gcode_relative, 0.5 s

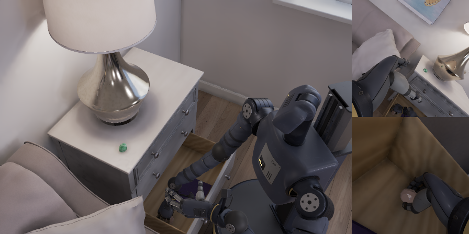R 461 -199 168, 0 0 -100, 65 76 0, 40, tips 15 15 124, 21 69 126, 4 70 125, -12 64 122, -28 65 109. L 470 43 895, 0 -94 -34, -100 0 -1, 96, tips 15 12 123, 21 -106 124, 4 -106 125, -13 -107 122, -28 -104 102. Camera 692 661 2007, -19 -63 -75, -96 28 1

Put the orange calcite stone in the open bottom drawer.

T1 G91 G1 X0.0 Y0.8 Z-1.0 A0.0 B0.0 C0.0 S25.4
T1 M100 (thumb) 1.1 -16.2 3.0
T1 M100 (index) 0.3 6.8 1.2
T1 M100 (middle) -0.3 6.8 2.4
T1 M100 (ring) -0.4 2.1 0.8
